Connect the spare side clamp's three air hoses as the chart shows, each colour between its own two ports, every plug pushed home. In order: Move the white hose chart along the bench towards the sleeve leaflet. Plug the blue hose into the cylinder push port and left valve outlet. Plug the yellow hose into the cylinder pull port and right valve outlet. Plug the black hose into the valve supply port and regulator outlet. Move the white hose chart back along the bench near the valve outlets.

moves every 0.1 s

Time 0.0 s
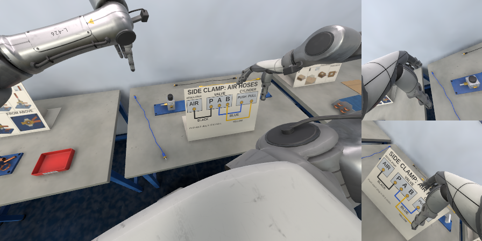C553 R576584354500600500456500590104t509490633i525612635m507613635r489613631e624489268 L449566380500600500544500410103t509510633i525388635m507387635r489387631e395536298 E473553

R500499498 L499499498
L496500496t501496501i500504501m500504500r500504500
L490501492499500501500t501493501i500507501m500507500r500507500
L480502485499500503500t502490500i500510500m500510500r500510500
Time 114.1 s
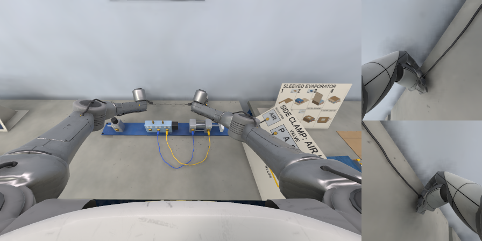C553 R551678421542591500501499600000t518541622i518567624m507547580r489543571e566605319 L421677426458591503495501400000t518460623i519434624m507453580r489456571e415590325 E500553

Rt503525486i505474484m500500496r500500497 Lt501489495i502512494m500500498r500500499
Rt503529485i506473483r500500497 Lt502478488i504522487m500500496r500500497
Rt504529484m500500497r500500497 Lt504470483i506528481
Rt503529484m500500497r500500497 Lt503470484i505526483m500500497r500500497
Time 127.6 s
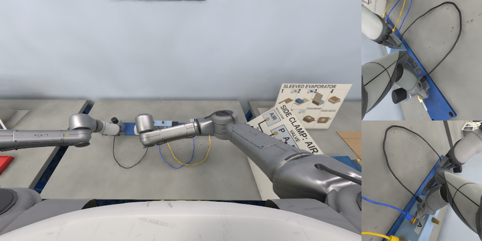C553 R453662349532584543405532507015t516529622i518573623m507547578r489543569e548601320 L400665351470584544405468497014t516471622i518427624m507453578r489456570e353556276 E500553

R512477496500503503500i500498500 L504491494m500499502
R525475502499506504500r500500501 L505491495r500500501
R535473506499508506500 L506490496t500504500i500497500m500500501
R541472508499509507500 L506489497t499507500i499493500
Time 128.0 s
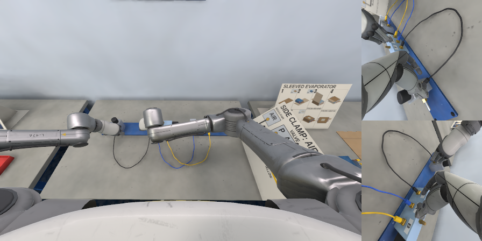C553 R464651350528587540404524515014t516530622i518572623m507547580r489543571e559600322 L402661349470584545405468497016t516472622i518426623m507453580r489456571e352554274 E500553

R543470509499509507500e544493503 L506489498500499499500t499510500i499490500
R543470509499509507500e544491501 L507488499500497498500t498511503i499489503
R543471509499510506500 L508487502500496497500t498510506i499489507
R545472509499511506500 L510485505499496496500t498510507i500491507
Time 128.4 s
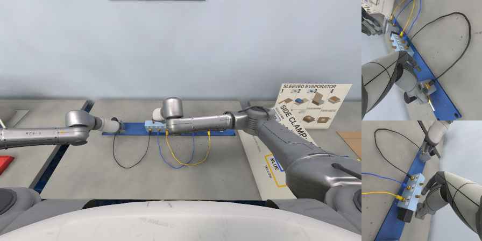C553 R483638353524591535405514528014t516530622i518572623m507547580r489543571e579598322 L404656350471586543404471493037t513485627i516412629m507453580r489456571e352552274 E500553

R546473509499511506500 L512482508499495496500t499506505
R546475508498512505500 L513481509500494496500t499506503i500499502
R547476507498514504500 L513481509500494495500t500502501
R547477506498514504500 L513481509500494495500t500499500
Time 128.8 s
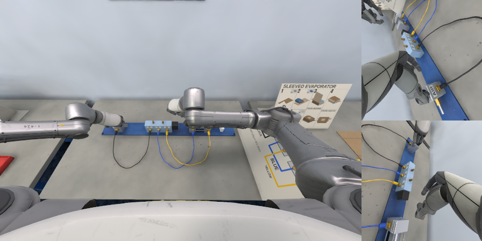C553 R502628356522593529411507545014t516530622i518572623m507547580r489543571e597595317 L409648354474588540404478485043t512491631i516409632m507453580r489456571e352550275 E500553

R547477507498514504500 L514480509500494495500
R548478507497514504500 L514480509500494495500
R548478507497513504500e536483486 L513480510500494496500
R548478506497513504500 L513481509499495496500
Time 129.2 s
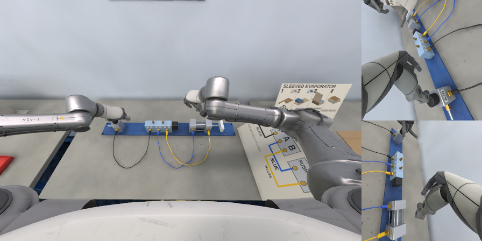C553 R522618359520596521422503562014t516530622i518572623m507547580r489543571e613589310 L415640358476590537404485476041t512489631i516409632m507453580r489456571e352548277 E500553

R548477506498514504500 L514480510499495495500
R548477507498514504500 L514481509500494495500
R548478506498513504500 L513481509500494496500
R547477506498513504500 L513481509500494495500
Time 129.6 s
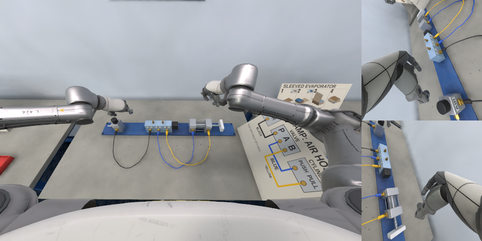C553 R543609362517598514436500576014t516530622i518572623m507547580r489543571e627582301 L421632363480592534406491468041t512489631i516409632m507453580r489456571e353547279 E500553

R547477506497513504500 L513481509500494495500
R548478506497513504500 L512482508500495496500
R548478507498514504500 L511484508500495496500
R547478506498514504500 L510486507500496497500
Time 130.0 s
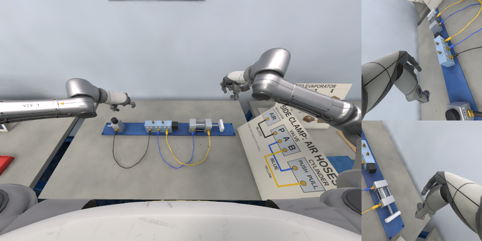C553 R563599365512599507452500588014t516530622i518572623m507547580r489543571e639572291 L426625367483593532408497461041t512489631i516409632m507453580r489456571e354547281 E500553

R542479505498512503500 L507488505500497497500
R536482504498510503500 L506490503500497498500
R527486503499507502500 L505492503500498498500
R517491502500505501500 L504494502500498498500e501497504
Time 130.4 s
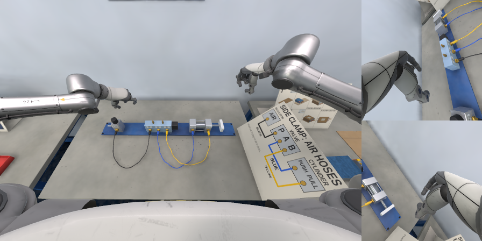C553 R577593366509600503464500593014t516530622i518572623m507547580r489543571e645564283 L428621369485594531410500457041t512489631i516409632m507453580r489456571e354546283 E500553

R509495501 L502496501
R504498500500501500500
hold
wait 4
R499500498 L499500499
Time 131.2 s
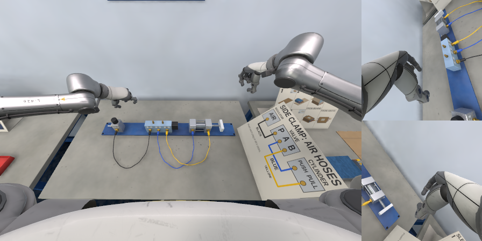C553 R578592367509600503466500594014t516530622i518572623m507547580r489543571e646563281 L429621369486594531410500457041t512489631i516409632m507453580r489456571e355546283 E500553

hold
hold
hold
R500499499t500499501i500501502m500500501
Rt498493506i499510508m499501512r500499506
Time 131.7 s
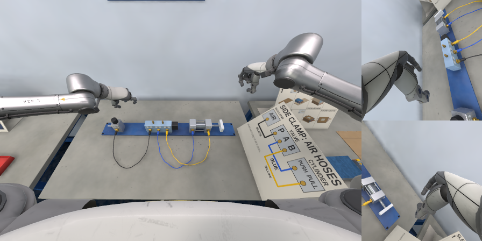C553 R578593367509600503466500594015t516529623i518573625m507547581r489543571e646564281 L428621369486594531410500457041t512489631i516409632m507453580r489456571e355546283 E500553

Rt496479512i502525513m498510534r499502528
Rt494467510i503533509m498540550r498523552
Rt495470504i506524503m498562540r498562552
Ri506514498m502554519r500561530
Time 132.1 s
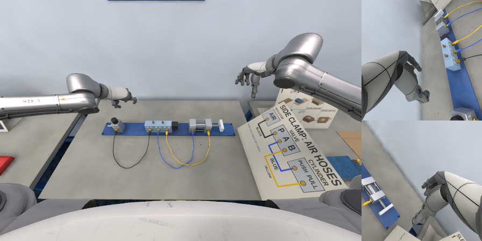C553 R578593367509600503466500594090t509495634i522608636m504595635r487583632e646564282 L428621369486594531410500457041t512489631i516409632m507453580r489456571e355546283 E500553

Rt499492498m502526502r501545506
Rm502509500r501519498
Rr501508499
R500497499 L500497499
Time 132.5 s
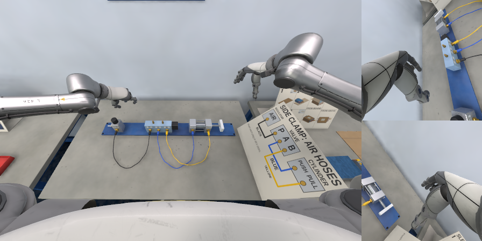C553 R578593367509600503466500594104t509490633i525612635m506612636r489613631e646564282 L428621369486594531410500457041t512489631i516409632m507453580r489456571e355546283 E500553

R500490499m500501500e499490502 L500490499e501492502
R500482498e499480502 L500482498e501483502
R500475498e499476502 L500476498e501477502
R500473498e499477503 L500474498e501476502
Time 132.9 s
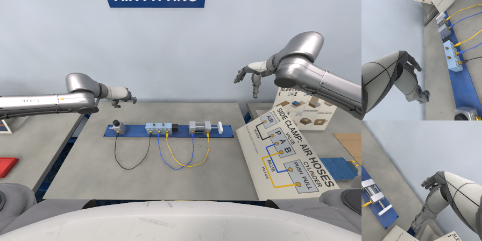C553 R578592366509600503466500594104t509490633i525612635m506613635r489613631e646564282 L428620369486594531410500457041t512489631i516409632m507453580r489456571e355546283 E500553

R500475499e499479503 L500474499e501478502
R500479499e498482503 L500479499e501482502
R501485499e498485501 L500485499e501485503
Re499492501 Le500492504
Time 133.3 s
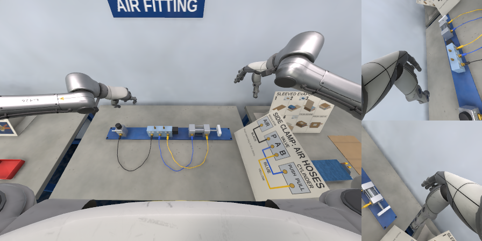C553 R578592367509600503466500594104t509490633i525612635m506613635r489613631e646563282 L428621369486594531410500457041t512489631i516409632m507453580r489456571e355546283 E500553

R500499499
hold
hold
hold
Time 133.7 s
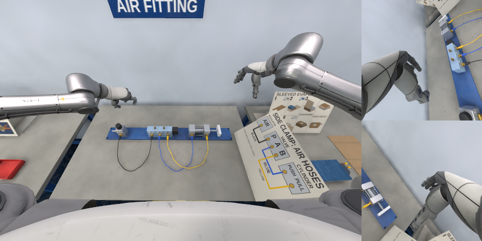C553 R578592367509600503466500594104t509490633i525612635m506613635r489613631e646563281 L428621369486594531410500457041t512489631i516409632m507453580r489456571e355545283 E500553

R500498498 B499500500
B490498500
B475494499
B462491498
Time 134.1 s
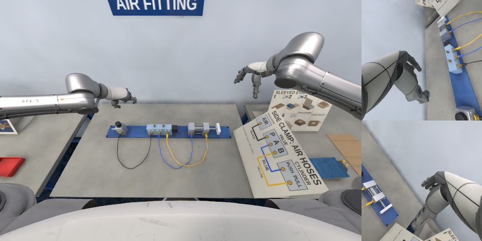C553 R578593365509600502466501594104t509490633i525612635m506613635r489613631e646562280 L428622367486594530410500457041t512489631i516409632m507453580r489456571e355545281 E500553

B458491498
B464492498
B477495499
hold
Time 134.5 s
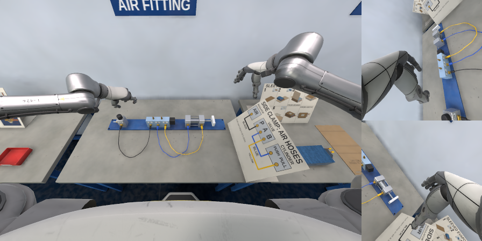C552 R578591368508600504466499594104t509490633i525612635m506613635r489613631e645563287 L428620371485594532410500457041t512489631i516409632m507453580r489456571e354546288 E500553

hold
hold
hold
hold
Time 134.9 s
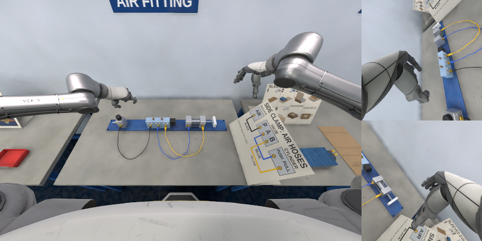C553 R578593366509600503466500594104t509490633i525612635m506613635r489613631e646562280 L428622368486594530410500457041t512489631i516409632m507453580r489456571e355545281 E500553

hold
hold
hold
hold
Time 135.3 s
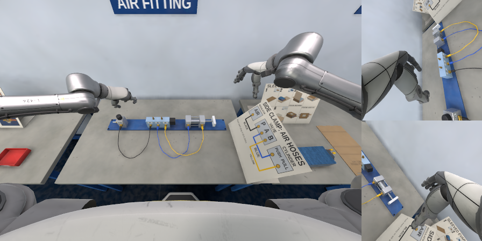C553 R578592367509600503466500594104t509490633i525612635m506613635r489613631e646563282 L428621369486594531410500457041t512489631i516409632m507453580r489456571e355545283 E500553

hold
R503499496500502500500t501505501i500495501m500497500r500497500
R507499493499504501500t501509501i500491501m500493500r500493500
R513500492498508502500t502511501i500489501m500490500r500491500
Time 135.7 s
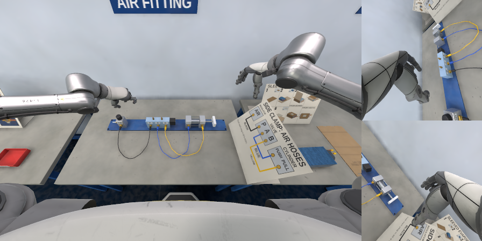C553 R580592366508600502470501595093t510497634i525605636m506608635r489608631e646562280 L428621369486594531410500457041t512489631i516409632m507453580r489456571e355545283 E500553

R518502492498511503500t502510500i500489500m500490500r500490500
R522504491497514504500t502509500i500490500m500490500r500490500
R525504490496516504500t502509500i500491500m500489500r500489500
R526504489496517504500t502510500i500491500m500489500r500489500
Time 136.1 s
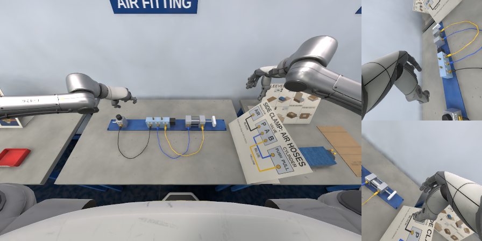C553 R590594362501600496492504600068t512509634i525592636m506594635r489595631e650560273 L428621369486594531410500457041t512489631i516409632m507453580r489456571e355545283 E500553

R526503488496517505500t502510500i500490500m500489500r500489500
R526504487495517505500t501509500i500490500m500489500r500489500
R527504488495518504500t501509500i500490500m500489500r500489500
R527504488496517504500t501509500i500494500m500495500r500495500
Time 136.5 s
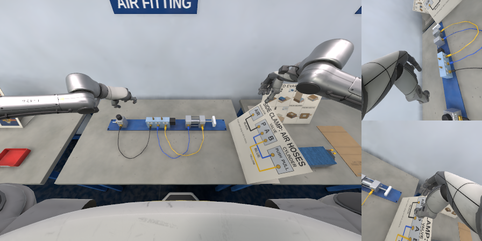C553 R601596357492599490518511598043t514521634i525579636m506580635r489581631e653555265 L428621369486594531410500457041t512489631i516409632m507453580r489456571e355545283 E500553

R527504489496517504500t500503500i500495500m500495500r500495500
R526504488496517504500t500503500m500496500r500496500
R526504487495517504500t500503499i500496499m500498499
R527503487495517504500t501513497i500493498m500496499
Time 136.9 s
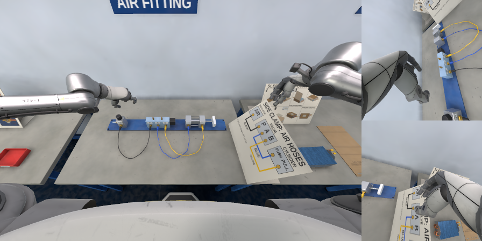C553 R612598352482597487541520589034t515526634i524575635m506576635r489576631e655549257 L428621369486594531410500457041t512489631i516409632m507453580r489456571e355545283 E500553

R527504488496517504500t500501500i500501500m500499500
R526504488496517504500m500500501
R526504487495517504500i500504501
R527504487496517504500
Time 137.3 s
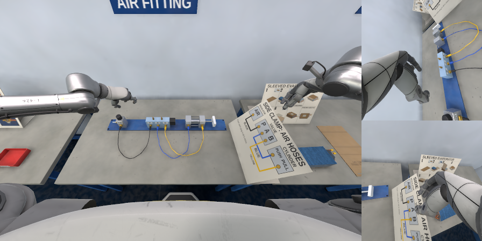C553 R623601347471595487560528574034t515526634i525576636m506576636r489576631e655542250 L428621369486594531410500457041t512489631i516409632m507453580r489456571e355545283 E500553

R527504487496518504500
R526504487496518504500
R525504487495517504500
R522506488495517504500
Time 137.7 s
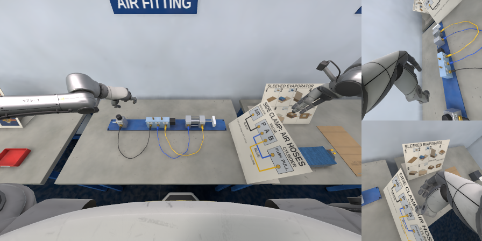C553 R634603342461592490575538554034t514526634i525576636m506576636r489576631e654534246 L428621369486594531410500457041t512489631i516409632m507453580r489456571e355545283 E500553

R519509489496517504500
R516513489496517504500
R512516489496517504500
R506525491496515504500
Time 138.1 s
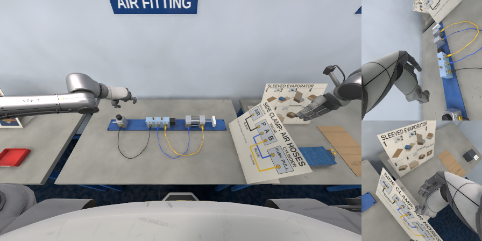C553 R640609338453588496584546531034t514526634i525576636m506576636r489576631e654533244 L428621369486594531410500457041t512489631i516409632m507453580r489456571e355545283 E500553

R500532492496513503500
R496530495497510502500
R494522497498507501500
R495511498500504501500
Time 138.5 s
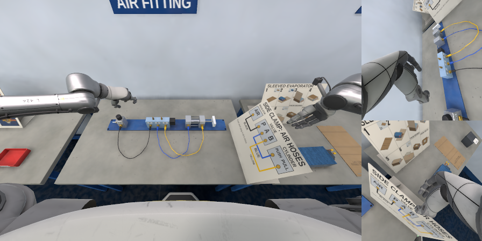C553 R638621337450586499585550517034t514526634i525576636m506576636r489576631e655543245 L428621369485594531410500457041t512489631i516409632m507453580r489456571e354545283 E500553

hold
hold
R499498499
hold
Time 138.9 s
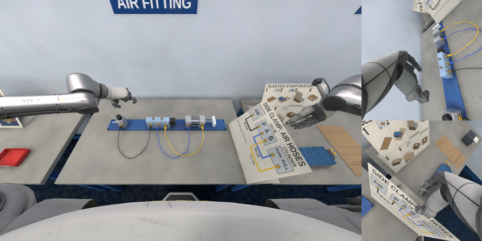C553 R638621337450586499585550517034t514526634i525576636m506576636r489576631e656544245 L428621369485594531410500457041t512489631i516409632m507453580r489456571e355545283 E500553

hold
R496506498
R492512496t500502500i500498500m500498500r500498500
R490515496t501505500i500494500m500494500r500495500
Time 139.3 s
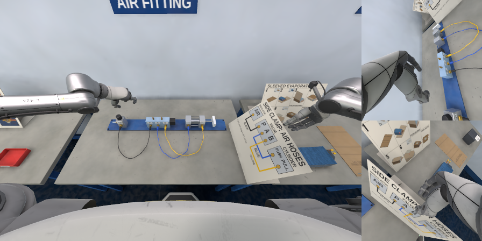C553 R636625336450586499585550517032t515527634i525575636m506575636r489575631e656546245 L428621369485594531410500457041t512489631i516409632m507453580r489456571e355545283 E500553

R490514496t501505500
R491513497t500505499i500497499m500498499r500496500
R492511498t501517495i499491497m500495498
R492511499t500501500i500499500m500499500
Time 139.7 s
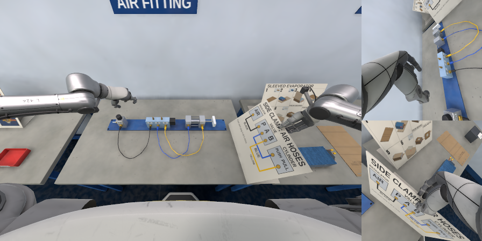C553 R632631336450586499585550517013t517539632i524566634m506569634r489570631e656552246 L428621369485594531410500457041t512489631i516409632m507453580r489456571e355545283 E500553

R493510499t500504499i500497500m500498500
R496505498t500511497i500493498m500495499
R498501498t499495501i501502500m500501500
Ri501505501
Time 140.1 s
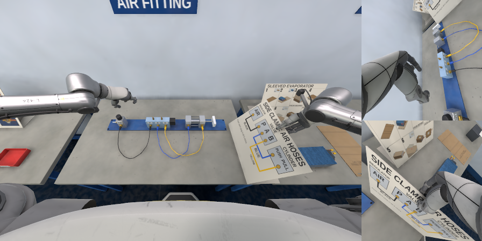C553 R631633336450586499585550517011t517539632i525565634m506567634r489570631e656555246 L428621369485594531410500457041t512489631i516409632m507453580r489456571e355545283 E500553

Rt498490503i500504502m500500501r500498500
Ri500498501m500496501r500495500
hold
Ri500495500m500495500r500495500
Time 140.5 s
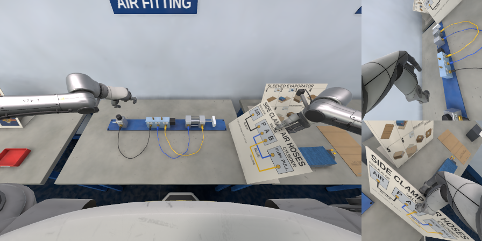C553 R631633336450586499585550517017t515532635i525565635m506565636r489566631e656555246 L428621369485594531410500457041t512489631i516409632m507453580r489456571e355545283 E500553

Ri500495500m500494500r500495500
Ri500495500m500494500r500495500
Ri500495500m500494500r500495500
Ri500495500m500495500r500495500
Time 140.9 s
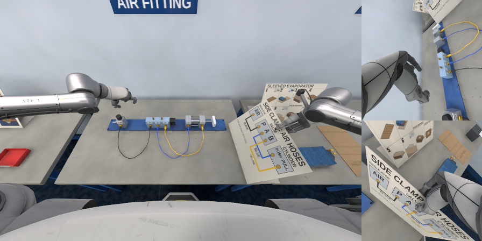C553 R631633336450586499585550517011t515532635i525560636m506557636r489559631e656555246 L428621369485594531410500457041t512489631i516409632m507453580r489456571e355545283 E500553

Rt501506499i499497499m500499499r500494500
Rt502520494i498491496m500496497
Rt504534486i497484492m500492495
Rt505539479i496479488m499489494
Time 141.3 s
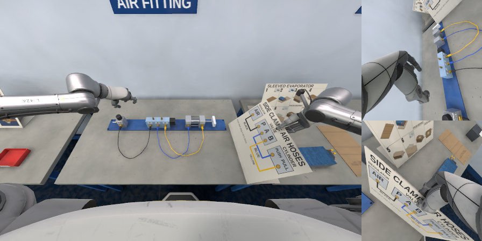C553 R631633336450586499585550517000t517542632i525557635m507555634r489554631e656555246 L428621369485594531410500457041t512489631i516409632m507453580r489456571e354545283 E500553

Rt504535481i496478488
Rt504535480i494476487m499487493r499497500
R499498499500500500500t504535480i495475487
Rt504535480r500493496
Rt504536480r501492496
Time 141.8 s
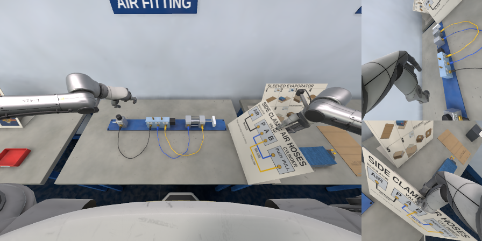C553 R631633336450586499585550517000t517542632i524556635m504554634r488552631e656555247 L428621369485594531410500457041t512489631i516409632m507453580r489456571e354545283 E500553

R500499498t504536480
Rt504536480r500495498
R500493499t504536480
R500484499500500502500t504536480r500494497
